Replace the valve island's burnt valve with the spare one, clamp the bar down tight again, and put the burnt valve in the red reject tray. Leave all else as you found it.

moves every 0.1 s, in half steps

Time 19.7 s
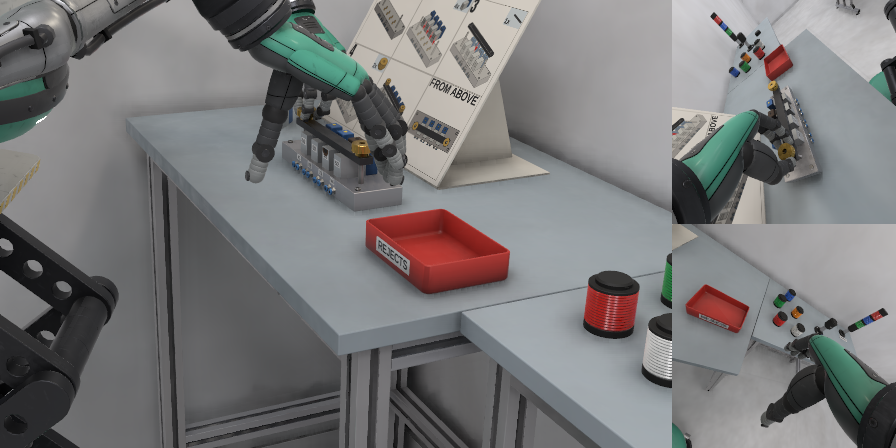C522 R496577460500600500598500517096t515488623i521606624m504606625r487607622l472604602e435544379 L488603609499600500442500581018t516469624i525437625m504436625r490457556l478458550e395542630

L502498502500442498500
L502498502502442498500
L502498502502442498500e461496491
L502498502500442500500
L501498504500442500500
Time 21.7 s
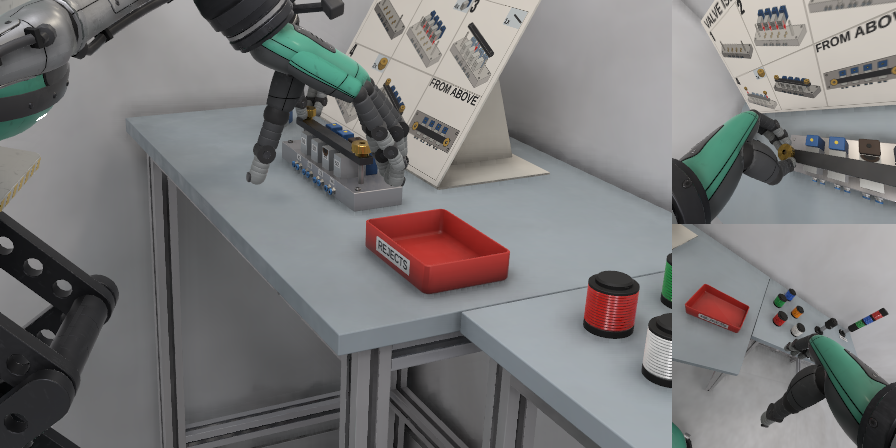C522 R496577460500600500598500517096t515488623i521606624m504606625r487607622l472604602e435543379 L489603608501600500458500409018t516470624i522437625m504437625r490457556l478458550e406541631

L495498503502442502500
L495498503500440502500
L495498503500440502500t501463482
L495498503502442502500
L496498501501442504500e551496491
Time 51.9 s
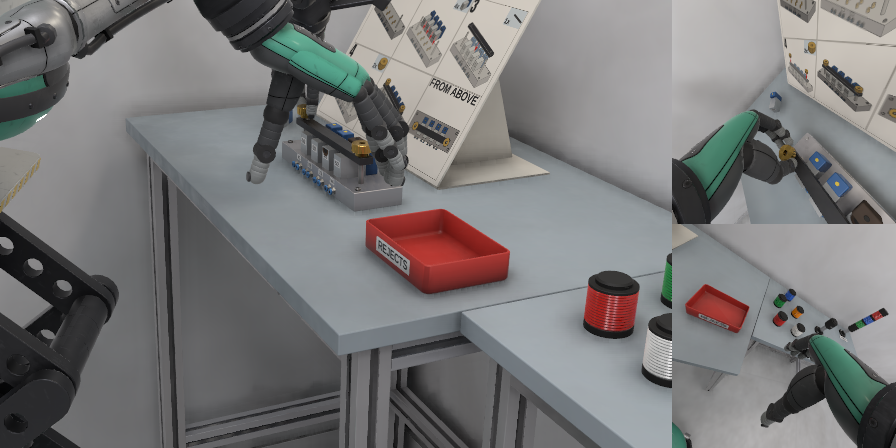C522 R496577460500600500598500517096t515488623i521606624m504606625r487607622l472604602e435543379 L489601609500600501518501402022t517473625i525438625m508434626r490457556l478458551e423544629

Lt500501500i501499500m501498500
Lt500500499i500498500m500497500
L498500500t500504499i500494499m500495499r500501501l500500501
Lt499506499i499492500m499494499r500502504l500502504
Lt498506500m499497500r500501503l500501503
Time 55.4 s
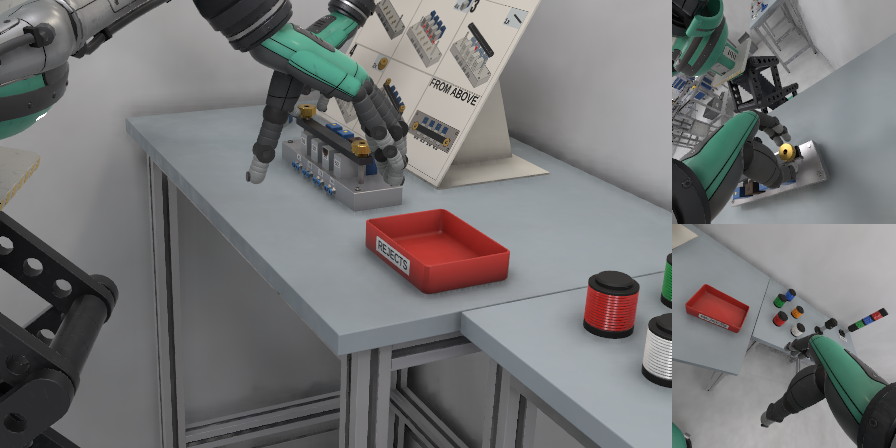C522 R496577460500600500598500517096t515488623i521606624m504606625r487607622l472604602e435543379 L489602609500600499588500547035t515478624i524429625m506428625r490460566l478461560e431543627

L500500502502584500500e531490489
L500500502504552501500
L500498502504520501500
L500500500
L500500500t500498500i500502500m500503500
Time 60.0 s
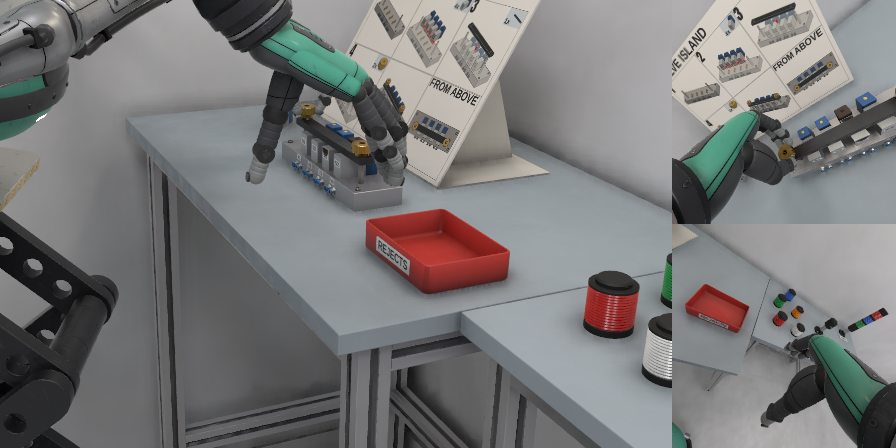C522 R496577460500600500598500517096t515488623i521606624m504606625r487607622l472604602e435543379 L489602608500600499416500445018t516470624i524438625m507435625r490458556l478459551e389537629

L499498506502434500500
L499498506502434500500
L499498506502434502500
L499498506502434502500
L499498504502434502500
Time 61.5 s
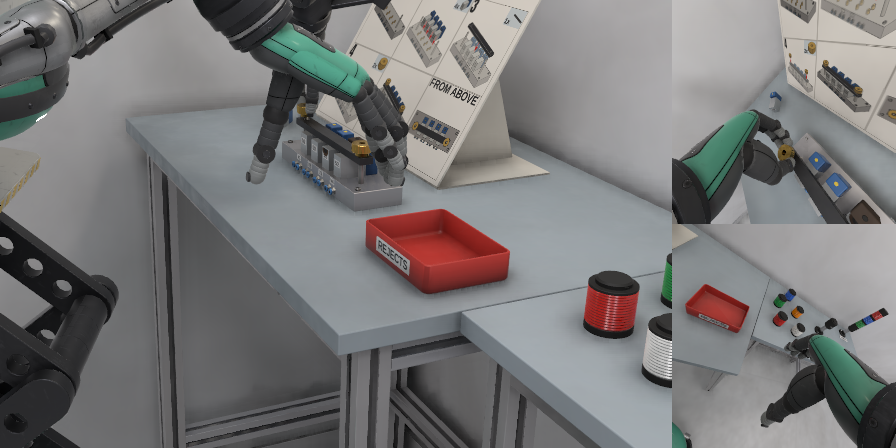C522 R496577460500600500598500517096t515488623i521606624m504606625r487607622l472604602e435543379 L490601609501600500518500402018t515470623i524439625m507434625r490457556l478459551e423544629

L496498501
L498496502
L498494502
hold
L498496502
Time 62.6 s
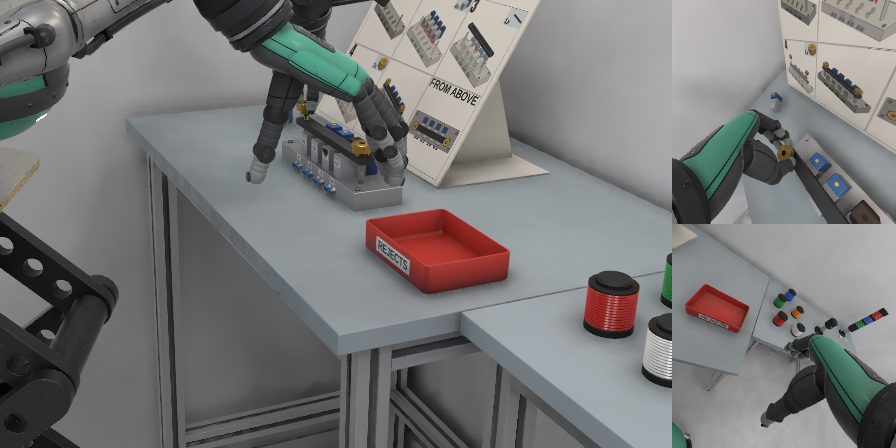C522 R496577460500600500598500517096t515488623i521606624m504606625r487607622l472604602e435543379 L490600609500600500518500402017t515469623i524440624m503435625r490457556l478459551e423543629

L496482499
L500482500
L502484500
L500488500t502466483i497513494m502522489
hold
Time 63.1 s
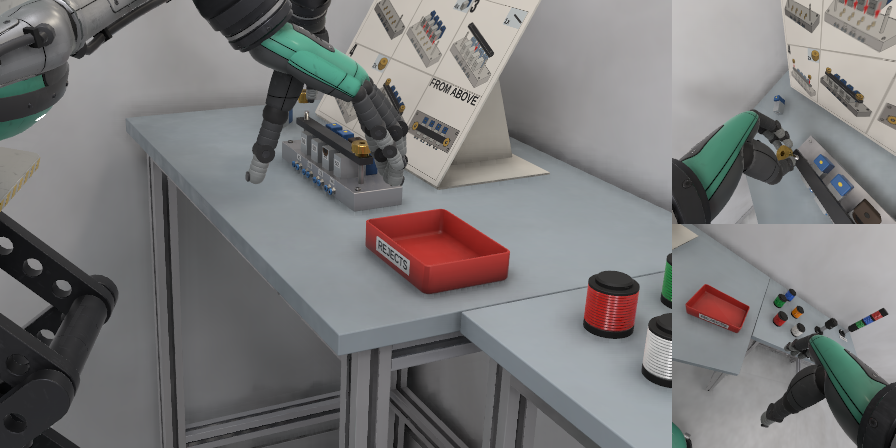C522 R496577460500600500598500517096t515488623i521606624m504606625r487607622l472604602e435543379 L490596609500600500518500402015t516468623i523441624m503435625r490457556l478459551e423543629

hold
hold
L494498501500516500500t500472488i499509497m501517492
L487498501500532500500t499477491i499506498m501515494
L481498502500540500500t498481493i499504498m501513494
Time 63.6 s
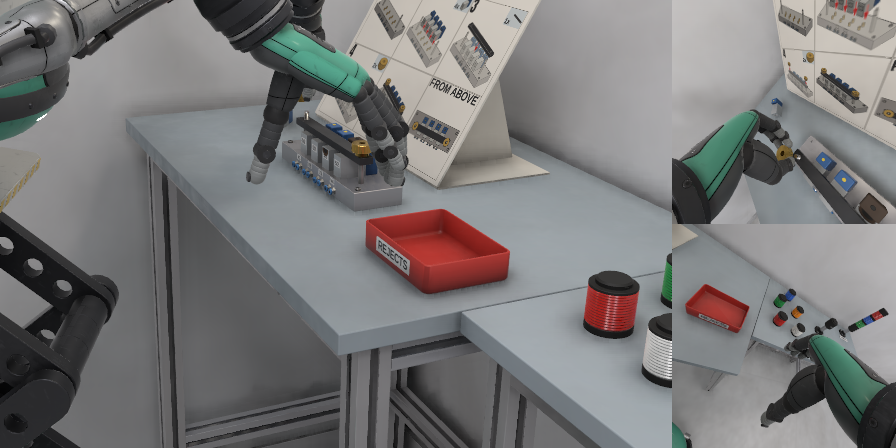C522 R496577460500600500598500517096t515488623i521606624m504606625r487607622l472604602e435543379 L488596609500600500507500400016t514468623i523441624m505433625r490457556l478459551e419542630

L479498503500540500500t499484495i499503499m501513495
L476498505500538500500t500487496i499503499m501512495
L474498505500538500500t501488496i499502500
L469500503500540500500t501488497i500501500m501511496e424492501
L464500504500540500500t502489497e417494494
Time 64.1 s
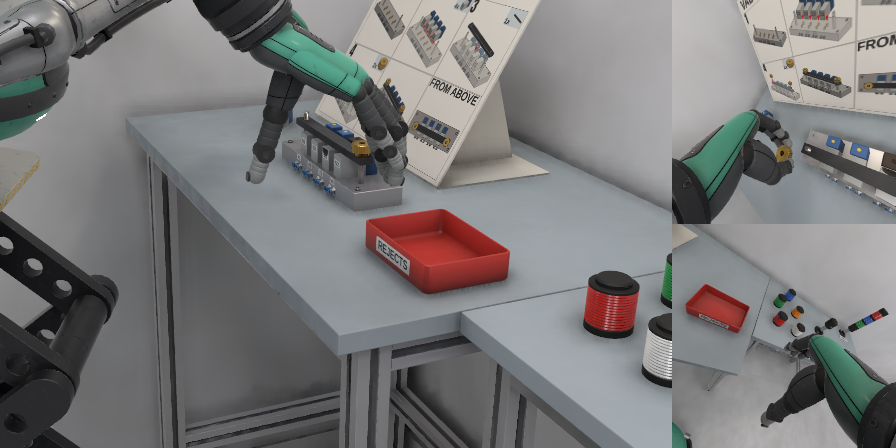C522 R496577460500600500598500517096t515488623i521606624m504606625r487607622l472604602e435543379 L482596610499600501471501404018t512469623i523441624m506433625r490457556l478459551e402539631

L462506506498538500500m500511496e408492490
L465516511498536500500t502489497i499500500
L480512508500522500500
L493504503500508500500
Lt501490497
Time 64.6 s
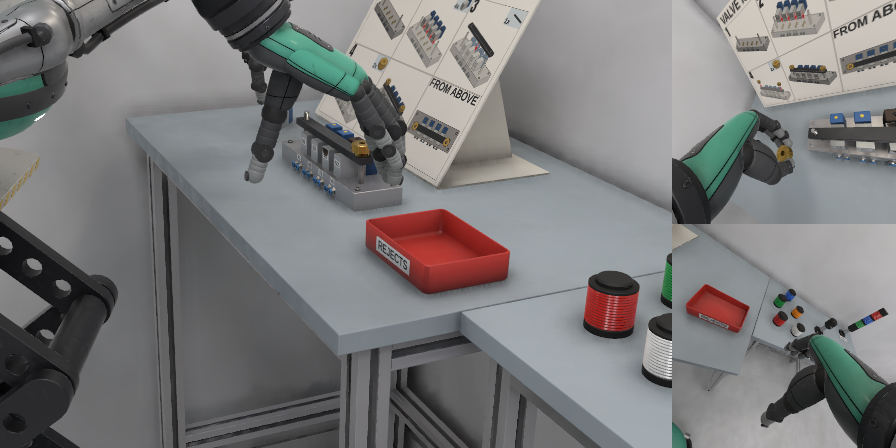C522 R496577460500600500598500517096t515488623i521606624m504606625r487607622l472604602e435543379 L475598611500600500449500414018t513470624i523440624m506433625r490457556l478459551e387537628

hold
hold
hold
L498504508500516500500
L498508518500532500500
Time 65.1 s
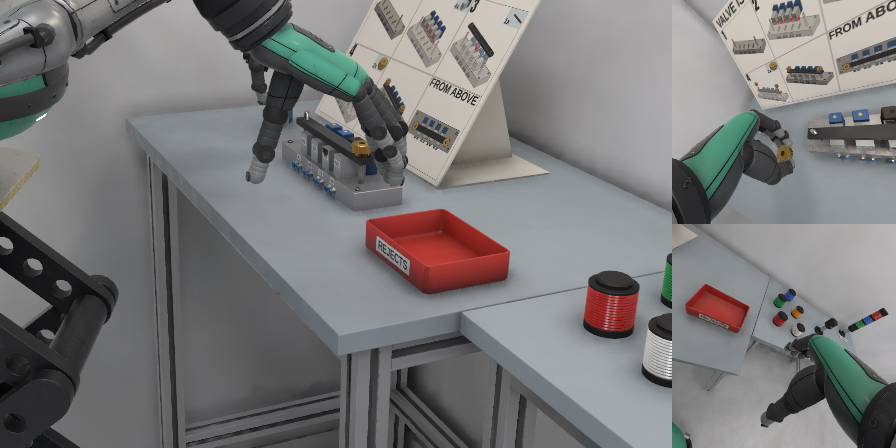C522 R496577460500600500598500517096t515488623i521606624m504606625r487607622l472604602e435543379 L475599612500600500443500418019t514470624i523440624m506433625r490457556l478459551e385537628

L496514528500538500500
L497518532500540500500
L496528534500540498500t502490498
L496538536500540498500
L497548534500538500500e477494491
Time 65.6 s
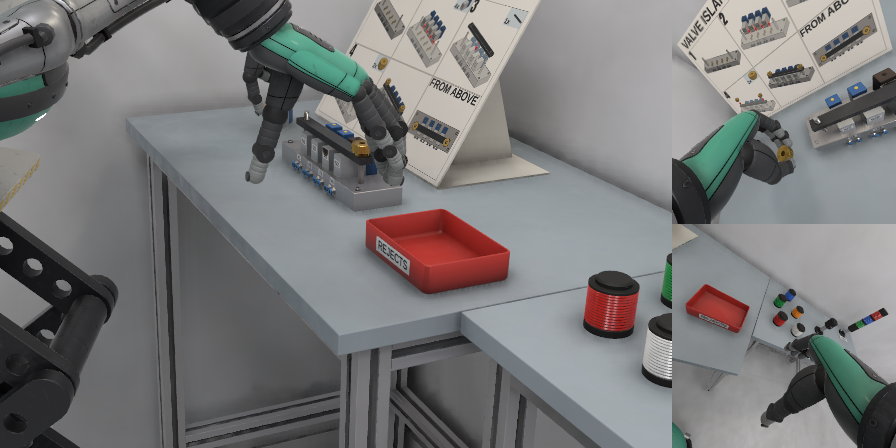C522 R496577460500600500598500517096t515488623i521606624m504606625r487607622l472604602e435543379 L475606621500600501418500443019t515470624i523440624m506434625r490457556l478459551e374533623

L498550528498538500500
L498548518498540498500
L498542508500540498500
L500530502500538500500
L502520500500536500500
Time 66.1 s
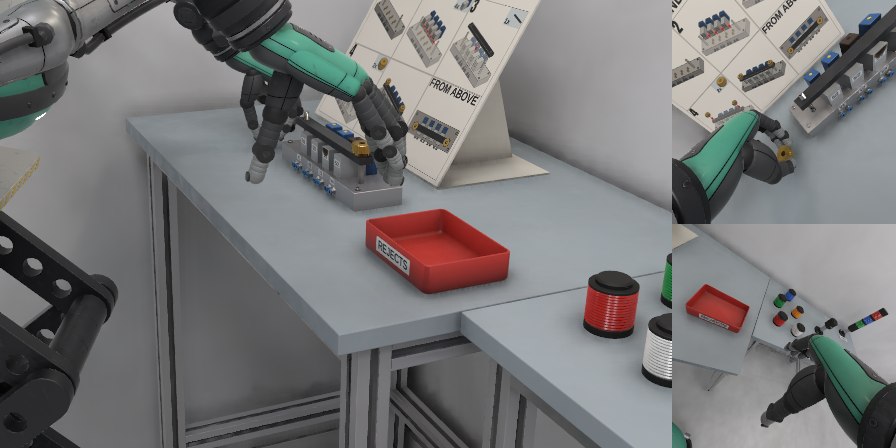C522 R496577460500600500598500517096t515488623i521606624m504606625r487607622l472604602e435543379 L474617624500600500403500475019t515471624i523440625m506434625r490457556l478459551e375530623

L502510502500522498500
L500504502500508498500
L498500500
hold
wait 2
L500502500t500489497i499500500m500510496
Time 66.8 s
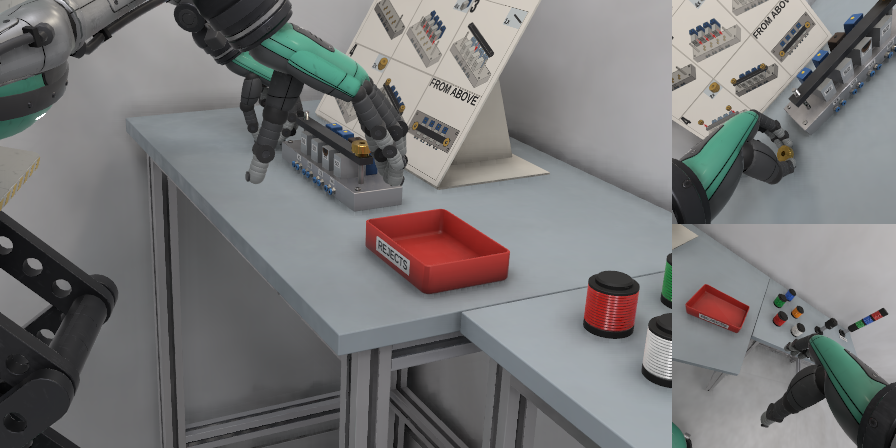C522 R496577460500600500598500517096t515488623i521606624m504606625r487607622l472604602e435543379 L475618624501600500402501482019t515471624i523440625m506434625r490457556l478459551e376528623

L500504500
L500506500
L500504500
L500502500
hold
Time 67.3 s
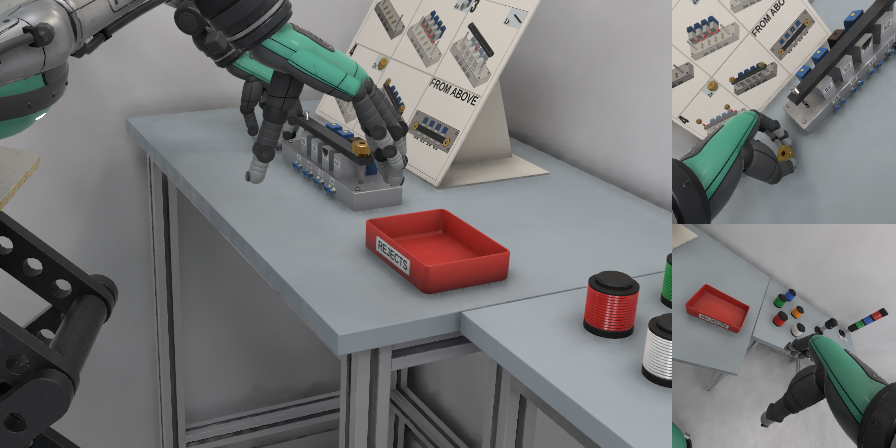C522 R496577460500600500598500517096t515488623i521606624m504606625r487607622l472604602e435543379 L475619624501600500402501482020t515471624i523438625m507434625r490457556l478459551e377529624

hold
Lt500491497i500502499m500507497
Lt500497499i500501500m500503499
Lt500501500i500499500m500499500
Lt500501500i500498500
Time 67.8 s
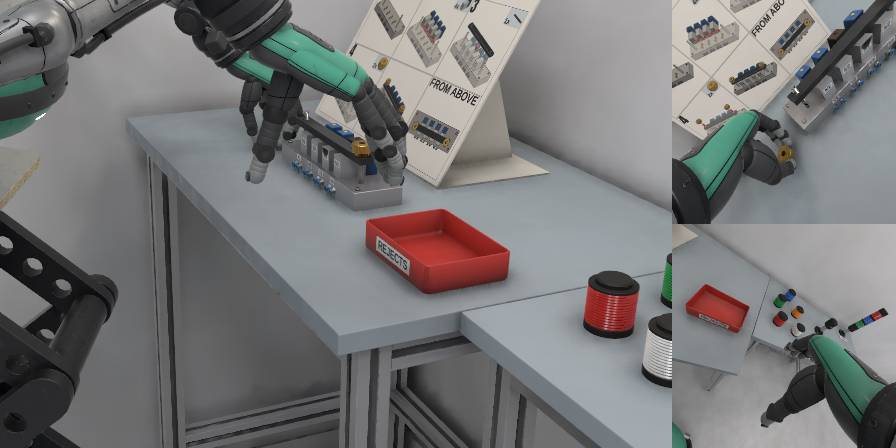C522 R496577460500600500598500517096t515488623i521606624m504606625r487607622l472604602e435543379 L475619624501600500402501482022t515472624i523437625m507433625r490457556l478459551e377529624

Lt500501500i500498500m500498500
Lt500502500i500497500m500498500
Lt500506500i500493500m500494500r500501501l500501501
Lt500506500i500492500r500500503
L498500500500500502500m500497500r500501504l500501504
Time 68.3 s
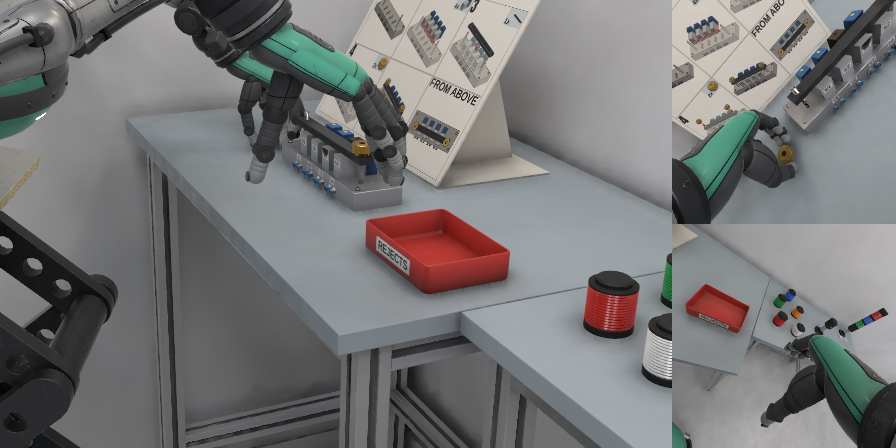C522 R496577460500600500598500517096t515488623i521606624m504606625r487607622l472604602e435543379 L475619624501600500402501482035t515478624i523429625m507427625r490458558l478459552e377529624

Li501497500
Lr501503504l501501506
Lr500502504
Ll500500503
Li500499500r500500502l500500502
Lr500500502
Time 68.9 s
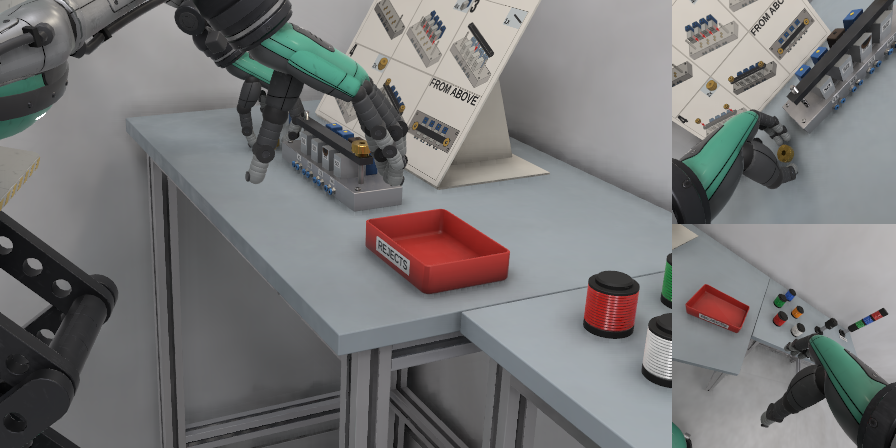C522 R496577460500600500598500517096t515488623i521606624m504606625r487607622l472604602e435543379 L474619624500600500402500482037t515479624i524427625m507427625r490460564l478460559e377529624

L500498500t500502500i500498500m499498500r500500502l501500501
L500492500l501500501
L500482500
L500470500
L500464502500504500500e488490491
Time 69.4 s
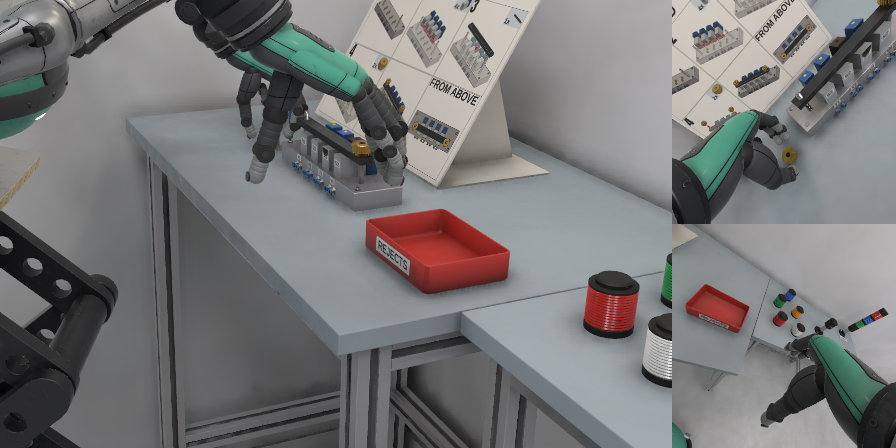C522 R496577460500600500598500517096t515488623i521606624m504606625r487607622l472604602e435543379 L475615624500600500402500482041t514481624i524426625m506425625r490460566l479461560e376527623

L500470502500518500500e489486493
L500480500500532500500
L500484500500538500500
L502486500500540500500
L502482500500540500500
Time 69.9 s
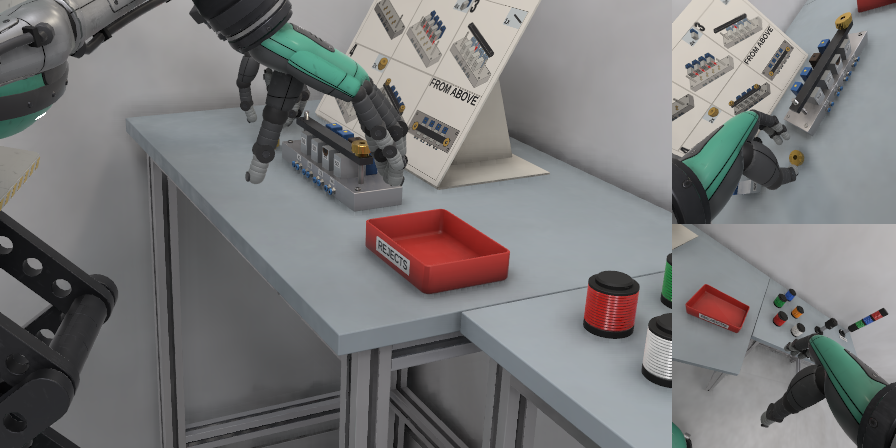C522 R496577460500600500598500517096t515488623i521606624m504606625r487607622l472604602e435543379 L475610624500600500401500512041t514481624i524426625m506425625r490460566l479461560e375525622

L502482498500540500500
L503482497498542500500
L503480497498542500500
L503480497500540500500
L505480497500540500500
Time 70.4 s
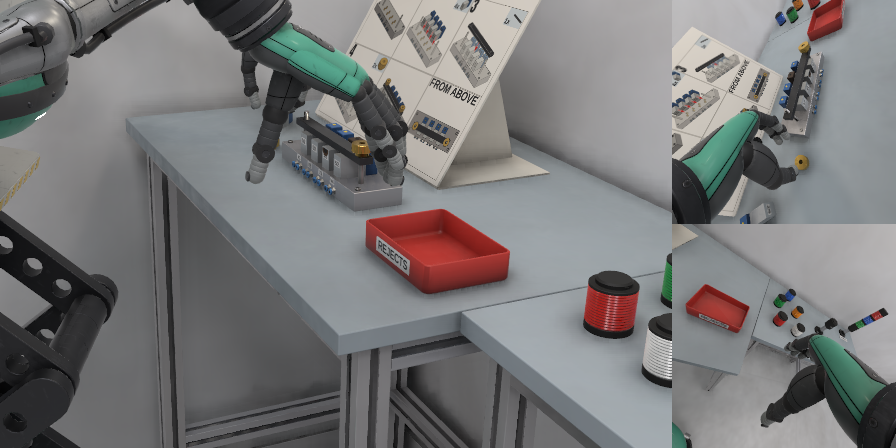C522 R496577460500600500598500517096t515488623i521606624m504606625r487607622l472604602e435543379 L475604623500600500411500546041t514481624i524426625m506425625r490460566l479461560e376532624

L505480497500540500500
L507480495500540500500
L510482494500540500500
L512480490500540500500
L514478483500540500500
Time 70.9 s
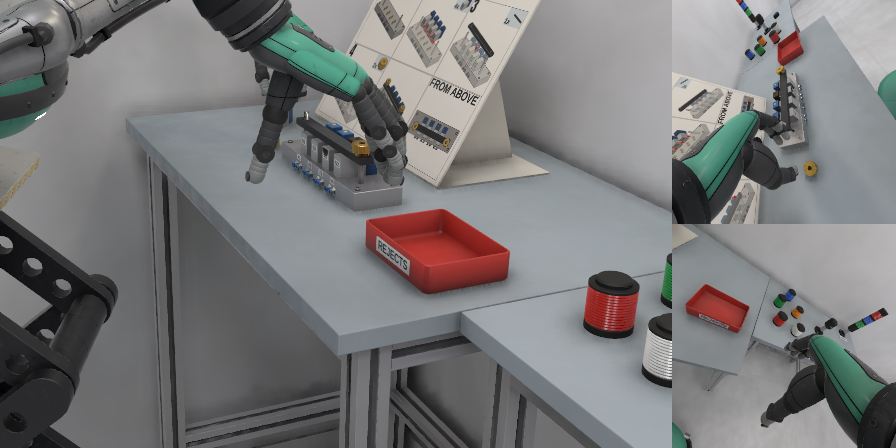C522 R496577460500600500598500517096t515488623i521606624m504606625r487607622l472604602e435543379 L478599622501600500434500575041t514481624i524426625m506425625r490460566l479461560e383535627

L517478477500540500500
L523478472500540500500
L525482469500540502500
L526486467500540502500
L526490465500540500500
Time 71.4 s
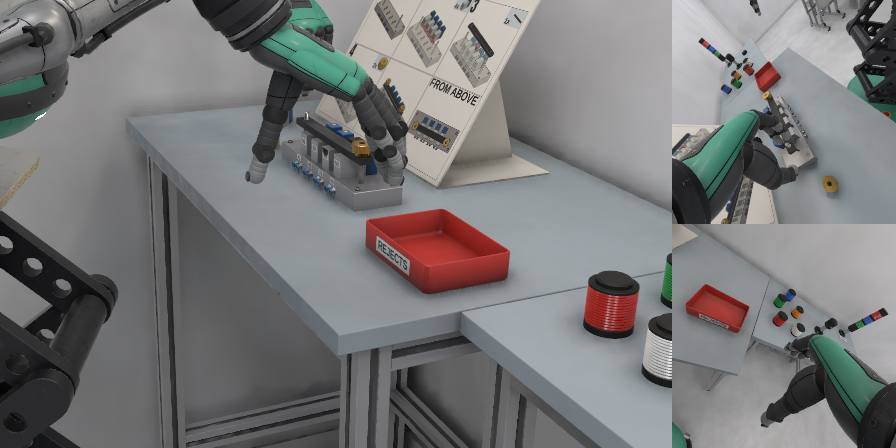C522 R496577460500600500598500517096t515488623i521606624m504606625r487607622l472604602e435543379 L484595614500600500466500594041t514481624i524426625m506425625r490460566l479461560e396538630

L524496464500540500500
L523498462500540500500
L521500462500540500500
L521500460500540500500
L521500460500538500500
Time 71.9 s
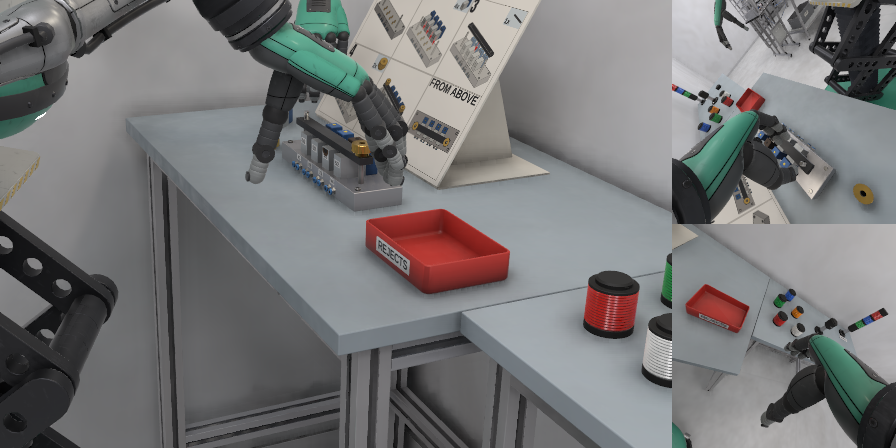C522 R496577460500600500598500517096t515488623i521606624m504606625r487607622l472604602e435543379 L490594604500600499502501600041t514481624i524426625m506425625r490460566l479461560e410540631

L522500458500538500500
L522500458502540500500
L522500456502540500500
L522498458500540500500
L522498458500540500500
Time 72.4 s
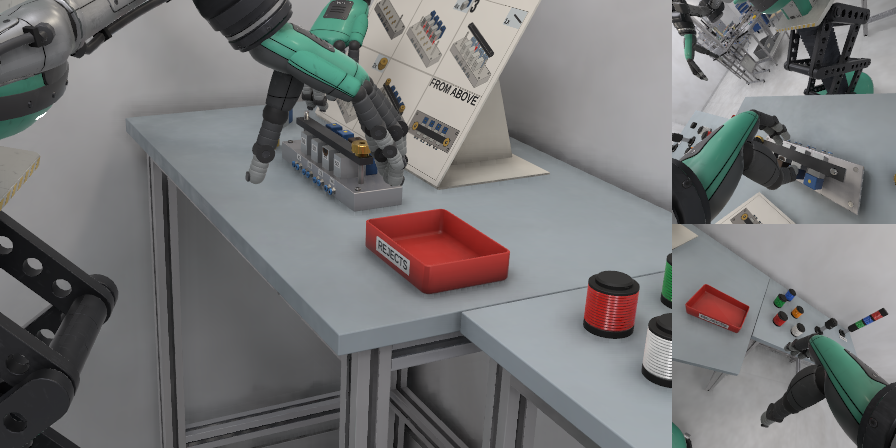C522 R496577460500600500598500517096t515488623i521606624m504606625r487607622l472604602e435543379 L496594593500600500537500593041t514481624i524426625m506425625r490460566l479461560e426542628

L519498459500540500500e558500480
L517500459500540500500
L517498461500540500500
L517500463500540500500
L516500467500540500500
